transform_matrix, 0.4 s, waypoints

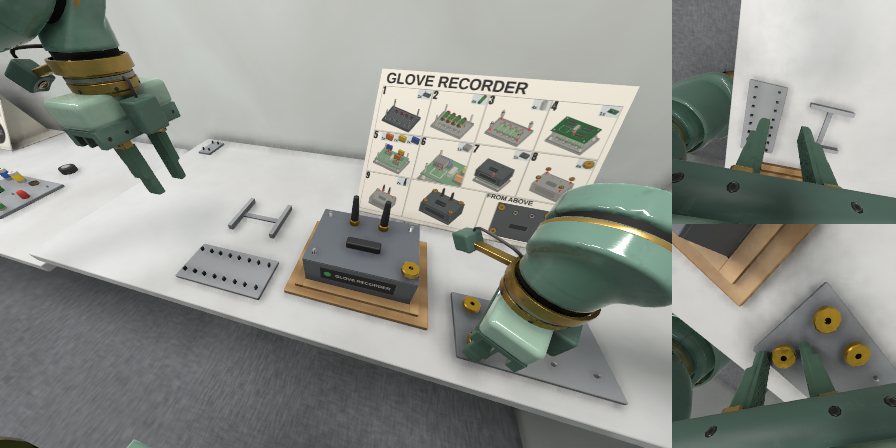R 397 -144 845, 0 0 -100, 86 -51 0, 34. L 449 352 992, 0 0 -100, 100 0 0, 32. Base. Camera 237 22 1183, 68 19 -70, 27 -96 0
right matrix: 0.505 0.863 -0.002 0.397 0.863 -0.505 0.002 -0.144 0.001 -0.003 -1.000 0.845; gripper: 0.034
left matrix: -0.003 1.000 -0.002 0.449 1.000 0.003 -0.002 0.352 -0.002 -0.002 -1.000 0.992; gripper: 0.032
base: 0.000 0.000 0.000

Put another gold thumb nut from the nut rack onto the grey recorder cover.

right matrix: 0.507 0.862 0.001 0.397 0.862 -0.507 0.002 -0.144 0.002 -0.001 -1.000 0.845; gripper: 0.032
left matrix: 0.009 1.000 -0.004 0.449 1.000 -0.009 -0.003 0.352 -0.003 -0.004 -1.000 0.992
